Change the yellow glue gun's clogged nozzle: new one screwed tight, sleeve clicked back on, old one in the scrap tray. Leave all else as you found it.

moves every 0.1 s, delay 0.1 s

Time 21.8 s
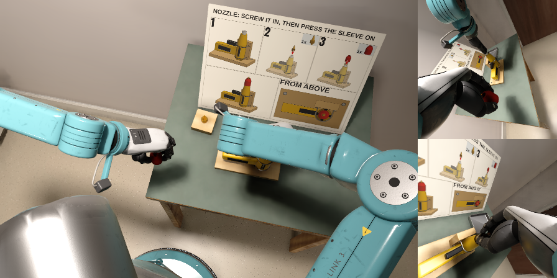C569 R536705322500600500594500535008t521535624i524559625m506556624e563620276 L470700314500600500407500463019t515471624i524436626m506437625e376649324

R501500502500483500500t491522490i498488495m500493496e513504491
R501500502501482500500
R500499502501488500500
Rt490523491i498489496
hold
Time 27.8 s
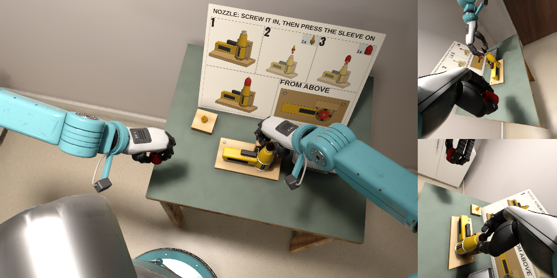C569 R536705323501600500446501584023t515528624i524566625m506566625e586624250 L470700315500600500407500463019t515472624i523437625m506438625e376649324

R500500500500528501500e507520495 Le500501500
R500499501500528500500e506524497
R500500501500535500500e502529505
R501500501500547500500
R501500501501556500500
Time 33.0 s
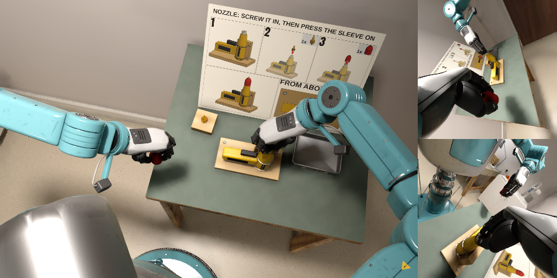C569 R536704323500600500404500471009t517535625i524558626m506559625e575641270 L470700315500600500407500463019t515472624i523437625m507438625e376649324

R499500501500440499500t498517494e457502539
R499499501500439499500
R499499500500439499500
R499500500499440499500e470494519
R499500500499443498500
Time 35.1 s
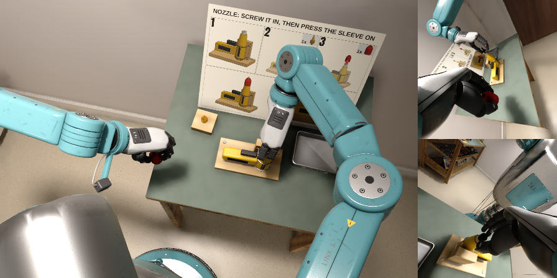C569 R536704323500600500448500415024t516527625i524566625m506566625e563642280 L470700315500600500407500463019t515472624i523437625m507438625e376649324

R500500499500562501500
R501499499501562501500e541492454
R501499500501561500500
R499500500501557501500e526485459
R499500500501552501500
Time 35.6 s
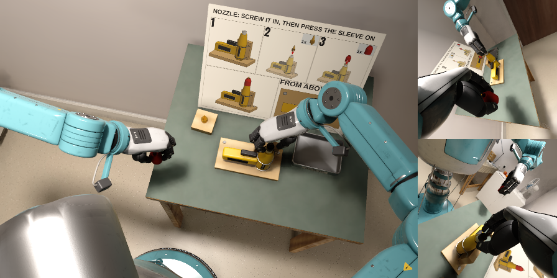C569 R537704323502600500400502508024t516527625i524567625m507567626e583639260 L470700315500600500407500463019t515472624i523437625m507438625e376650324

R499500500501545501500
R499499499501537501500e503474487
R499499499500531501500
R499499499500528500500e496477498
R499500499500528500500e500494497
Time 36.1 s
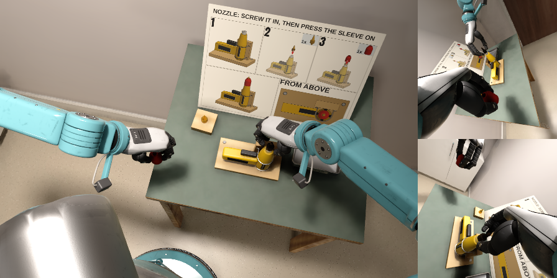C569 R536704323500600500437500578024t516527625i524567625m507567626e587625250 L470700315500600500407500463019t515472624i523437625m507438625e376649324

R499500499500530500500e505512495 Le500500500
R500501500500533500500e506525496
R501499502501535500500e505528500
R501499501501541500500e498525511
R500500501500550500500
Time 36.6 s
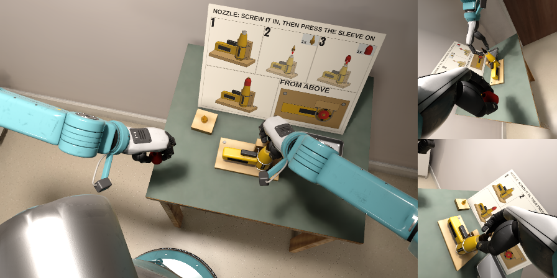C569 R536704323500600499482501598024t516527625i524567625m507567626e589633249 L470700315500600500407500463019t515472624i523437625m507438625e376649324

R499500501500557500500
R499500501501560500500e470504546
R500500500500561499500e465499547
R500500500500562499500e461500545
R499501500499562499500e458492541
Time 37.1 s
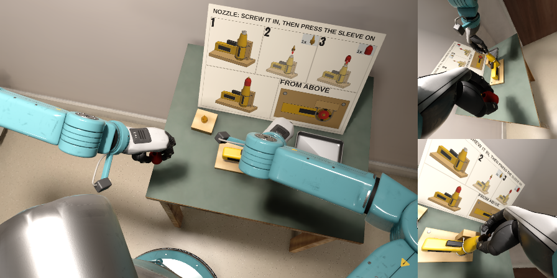C569 R536704323499600500572501569024t516527625i524567625m507567626e578638266 L470700315500600500407500463019t515472624i523437625m507438625e376649324

R499501499499562499500e455480536
R500499499499562499500e458476528
R500499500499562500500e461480522
R500499501500551500500
R500499501500528500500e487498507
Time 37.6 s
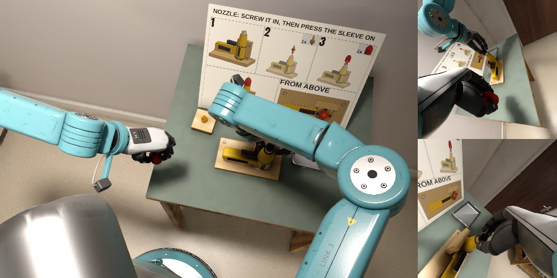C569 R536704323500600500594500466024t516527625i524567625m507567626e557630283 L470700315500600500407500463019t515472624i523437625m507438625e376649324

hold
hold
hold
Rt499505499i500499500m500497499
Rt499508499i500496500m500494499
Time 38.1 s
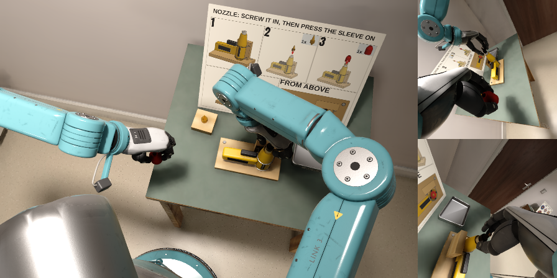C569 R536704323500600500583500444024t516527625i524567625m507567626e554630284 L470700315500600500407500463019t515472624i523437625m507438625e376649324

Rm500495500
Ri500496500m500496500
Rt500498500i500496500m500496500
Ri500496500m500499500
R500500500500498500500i500496500
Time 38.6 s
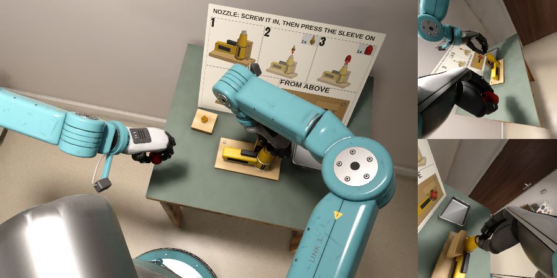C569 R536704323500600500583500445014t515532624i524561625m507561625e554630284 L470700315500600500407500463019t515472624i523437625m507438625e376649324

R500500500500479500500i500496500m500501500
R500500500500456500500i500496500
R500500500500443500500t501506499i500499500m500497499e518482485
R500500500500441500500t501512497i499496498m499493498
R499500500500441500500t502518494i498494497m499491496
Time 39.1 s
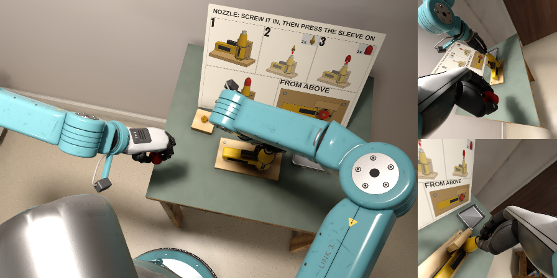C569 R536704323500600500600500503012t515532624i524558626m507560625e559626281 L470700315500600500407500463019t515472624i523437625m507438625e376649324

R500500499500441500500t500516495e531488471
R500500499500441501500t500516495i499493498m500492497e538497464
R500499500500441501500t499515495e544509457
R501499500500441501500e543517453
R501500500501441500500t498515495
